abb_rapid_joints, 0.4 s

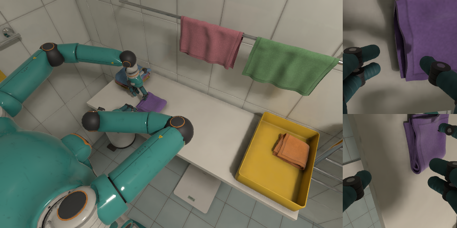R joints 97 33 -81 131 -136 99 -62, 403 19 956, 66 10 -75, 75 -5 65, 66, tips 0 -42 146, 12 41 147, -12 41 147. L joints 101 44 -84 79 -85 77 -39, 561 96 923, 7 -4 -100, -8 -100 3, 45, tips 0 32 145, 12 -31 147, -12 -30 147. Torso joints 464. Base. Camera 101 -459 1667, 48 37 -79, 58 -81 -2
T_ROB_R: MoveAbsJ [97.1,32.8,-80.6,131.3,-136.1,99.0,-61.7], vmax, fine, tool0;
T_ROB_R: g_MoveTo 65.7;
T_ROB_R: Set_thumb [0.0,-41.9,145.6];
T_ROB_R: Set_index [11.5,41.0,147.0];
T_ROB_R: Set_middle [-11.5,40.8,146.5];
T_ROB_L: MoveAbsJ [101.2,43.9,-84.5,79.0,-84.7,76.7,-38.6], vmax, fine, tool0;
T_ROB_L: g_MoveTo 45.2;
T_ROB_L: Set_thumb [0.0,31.8,145.5];
T_ROB_L: Set_index [11.5,-30.5,146.6];
T_ROB_L: Set_middle [-11.5,-30.4,146.7];
Set_torso [463.6];
Set_base [0.0,0.0,0.0];

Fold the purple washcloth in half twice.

T_ROB_R: g_MoveTo 66.4;
T_ROB_R: Set_thumb [0.0,-42.2,145.6];
T_ROB_R: Set_index [11.5,40.7,147.0];
T_ROB_R: Set_middle [-11.5,40.4,146.6];
T_ROB_L: MoveAbsJ [102.4,45.5,-84.2,80.5,-83.7,76.2,-42.2], vmax, fine, tool0;
T_ROB_L: g_MoveTo 55.2;
T_ROB_L: Set_thumb [0.0,36.9,145.5];
T_ROB_L: Set_index [11.5,-35.6,146.6];
T_ROB_L: Set_middle [-11.5,-35.5,146.6];
Set_base [0.2,0.0,0.0];
